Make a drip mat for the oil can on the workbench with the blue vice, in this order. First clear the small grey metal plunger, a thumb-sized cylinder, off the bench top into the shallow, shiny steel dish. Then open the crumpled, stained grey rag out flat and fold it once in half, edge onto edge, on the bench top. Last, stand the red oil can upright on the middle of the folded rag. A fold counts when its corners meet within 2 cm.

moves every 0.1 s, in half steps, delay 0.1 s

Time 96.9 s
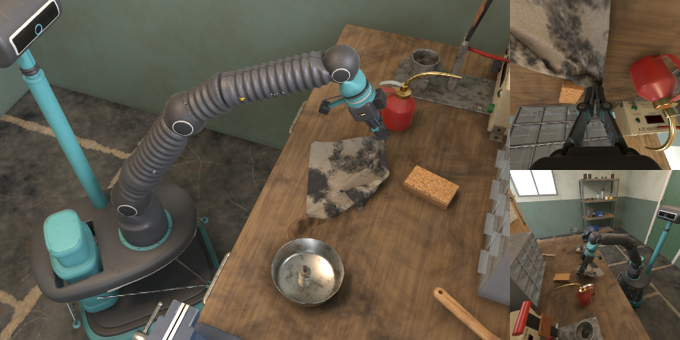C552 R564722451548587496528489595002e448711461

R500494497528550496500
R500496497518530498500
R501500499508516500500
hold
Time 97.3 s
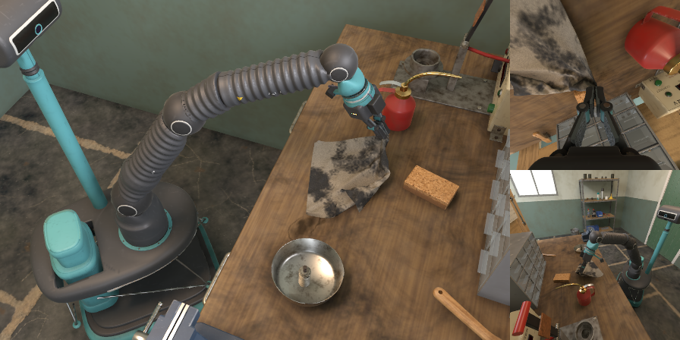C552 R564721450550587496561469573002e447711461

R499500501
hold
hold
hold
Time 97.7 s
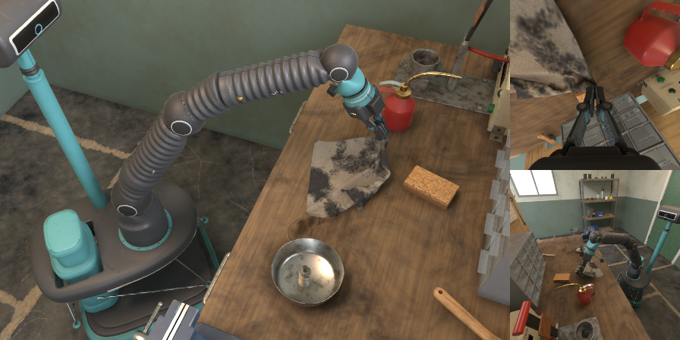C552 R563721450550587495563468571002e447711461

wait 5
R516506503493488496500
R534514507485476492500
R547526510481468491500
R549532512480466490500
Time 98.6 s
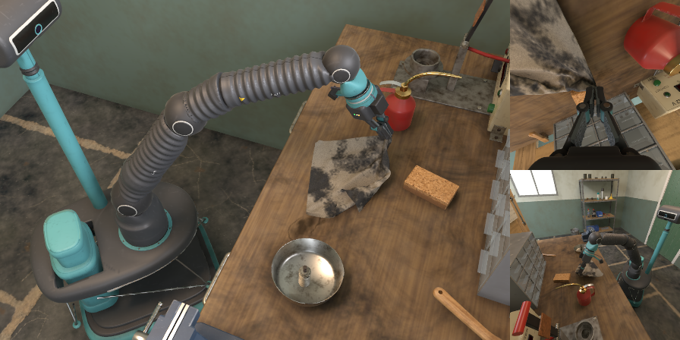C552 R567722451552585495556470578002e449712461

R543542512480468493500
R534550509484474497500
R526550507492484503500
R520548505495490509500
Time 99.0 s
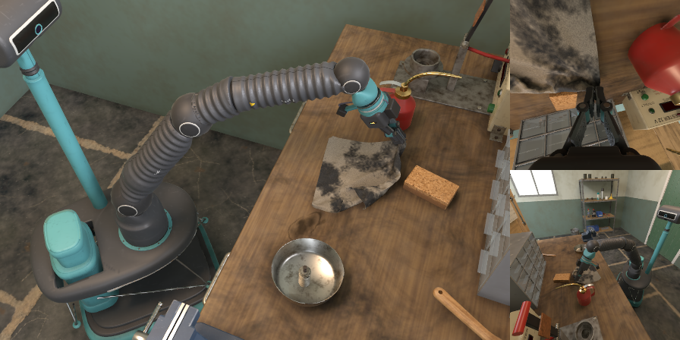C552 R576731453557582496535480591002e452714462

R514542502498494511500
R507532501499498510520
R501518501500500506500
R499504501500500503500
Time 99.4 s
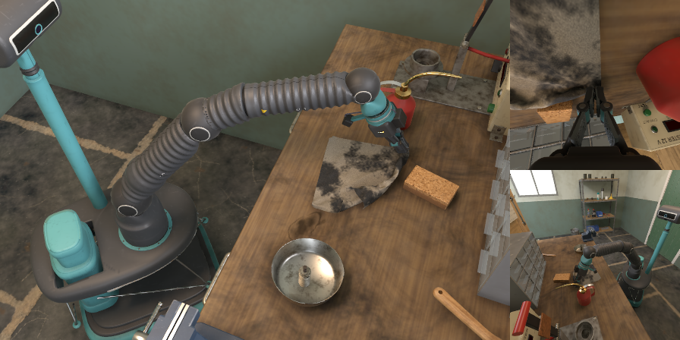C552 R579740454551586497532484593002e457718462

R499500501
R499500501
R497500503
hold
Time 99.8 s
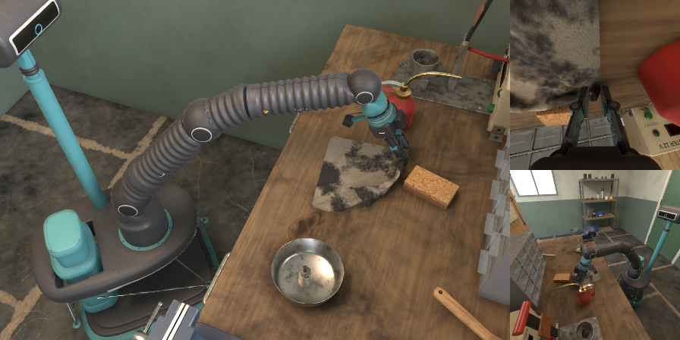C552 R579741454550587497532485593022e458718462

R499500501
hold
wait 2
R491480498498500496500
R481460491498498493506
